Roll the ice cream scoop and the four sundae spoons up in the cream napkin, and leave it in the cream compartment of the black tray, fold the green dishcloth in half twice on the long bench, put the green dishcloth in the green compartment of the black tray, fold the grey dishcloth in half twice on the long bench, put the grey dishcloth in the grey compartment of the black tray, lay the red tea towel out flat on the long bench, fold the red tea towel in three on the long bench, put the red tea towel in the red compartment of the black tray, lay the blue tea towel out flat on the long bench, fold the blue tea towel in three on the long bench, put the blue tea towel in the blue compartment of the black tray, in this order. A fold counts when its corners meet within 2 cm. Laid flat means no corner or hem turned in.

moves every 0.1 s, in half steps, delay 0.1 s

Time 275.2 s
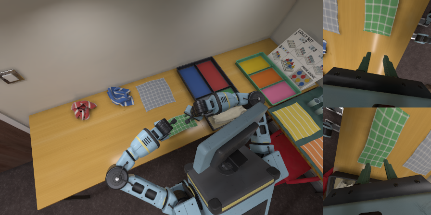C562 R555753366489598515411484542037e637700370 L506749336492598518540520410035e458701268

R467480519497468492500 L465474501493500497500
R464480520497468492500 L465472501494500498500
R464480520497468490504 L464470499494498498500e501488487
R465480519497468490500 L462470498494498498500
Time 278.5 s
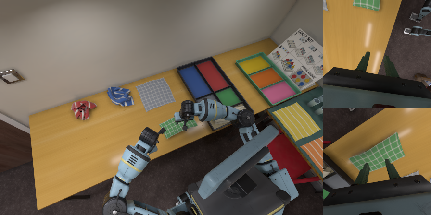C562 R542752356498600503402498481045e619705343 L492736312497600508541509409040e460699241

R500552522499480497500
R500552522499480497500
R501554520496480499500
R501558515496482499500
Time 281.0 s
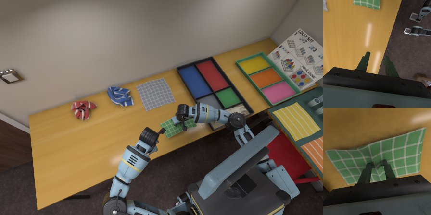C562 R541780363499600500410500457033e617722346 L492735312497600508541509409040e460699241

hold
hold
hold
R500508500500500500493
hold
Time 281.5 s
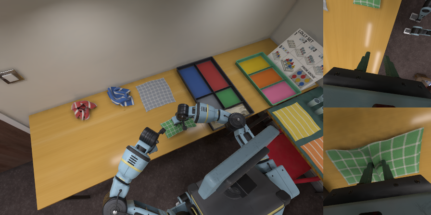C562 R541780363500600500410500457027e616722345 L492735312497600508541509409040e460699241

hold
R500506500
R500506500500500500493
hold
hold
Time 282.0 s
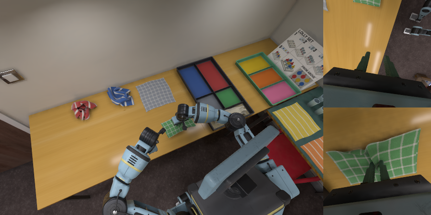C562 R541780363499600500410499457014e617722345 L492735312497600508541509409040e460699241

hold
R503506499500502500494
hold
hold
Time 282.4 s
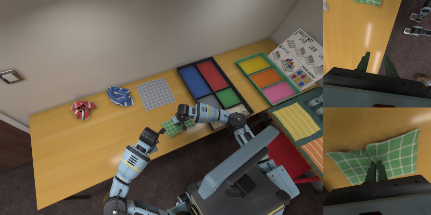C562 R541779363499600500409499458008e617722346 L492735312497600508541509409040e460699241

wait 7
R500508500
hold
R502506501
hold
hold
hold
hold
hold
hold
R500508500
hold
R502506501
hold
hold
hold
hold
hold
hold
R500508500
hold
R502506501
hold
hold
hold
hold
hold
hold
R500508500
hold
R502506501
hold
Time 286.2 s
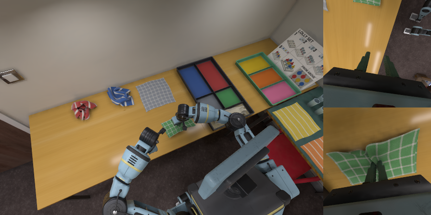C562 R541779363499600500409499458008e617722346 L492735312497600508541509409040e460699241

hold
hold
hold
hold
hold
R500508500
hold
R502506501
hold
hold
hold
hold
hold
hold
R500508500
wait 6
R500506500
R501504498
R501502498
R501500498
hold
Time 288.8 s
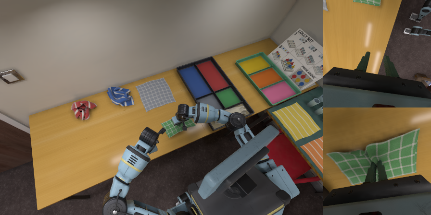C562 R541779363499600500409499458007e617722346 L492736312497600508541509409040e460699241

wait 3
R500500500500500500505
hold
R500502500500500500495
R500502500500500500494
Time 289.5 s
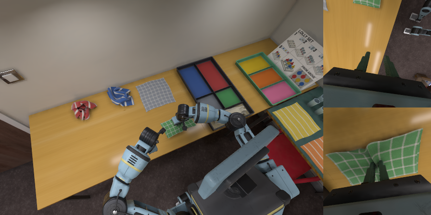C562 R541779363499600500409499458012e617722346 L492735312497600508541509409040e460699241

R501500503500500500494
hold
R500500500
hold
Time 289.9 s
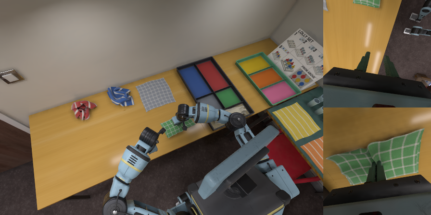C562 R542779363499600500409499458002e617722346 L492735312497600508541509409040e460699241

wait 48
R499490502
R497480501
R500470500
R503464499499500497500
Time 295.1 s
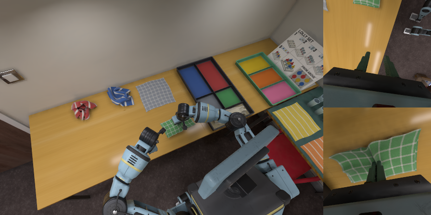C562 R541777363499600500409499458002e617721346 L492736312497600508541509409040e460699241

R504458500501502498500
R503454499500506500500
R504454501500514500500
R502454505500520500500
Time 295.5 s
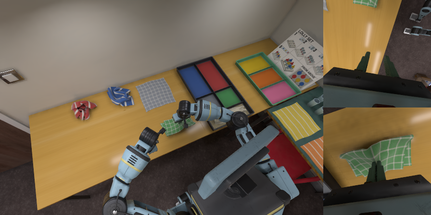C562 R542767363500600500408500461002e617716345 L492736312497600508541509409040e460699241

R502456505500524500500
R502456507500526500500
R503456508501526498500
R504458506501526498500
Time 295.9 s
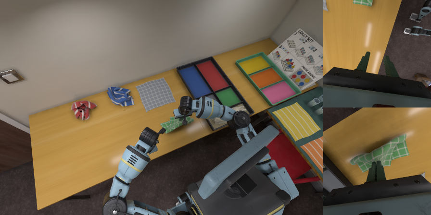C562 R543758365500600500402500479002e617712344 L492736312497600508541509409040e460699241

R503466508500528500500
R504474512500530500500
R502484511500532500500
R499492508500534500500
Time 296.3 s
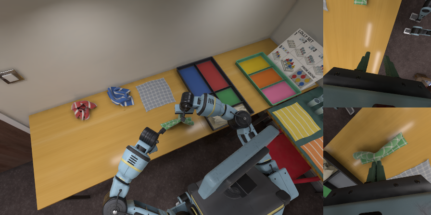C562 R543750367500600500400500500002e616708342 L492735312497600508541509409040e460699241

R498494506500536500500
R500494504500536500500
R500496504500536500500
R500498506500536500500
